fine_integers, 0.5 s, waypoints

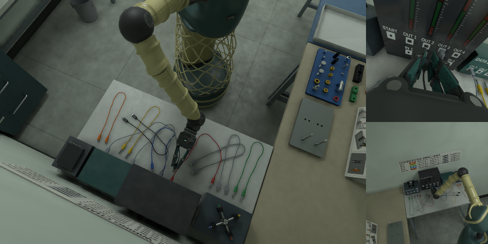R 830 -533 109, 68 -66 -33, -70 -72 0, 15. Base. Camera 983 -580 1175, -30 13 -95, 34 94 2
83046,-53250,10890,20898,-8448,14893,1491,0,0,0

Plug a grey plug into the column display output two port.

85787,-55199,11382,20822,-8429,15030,785,-2,0,-2
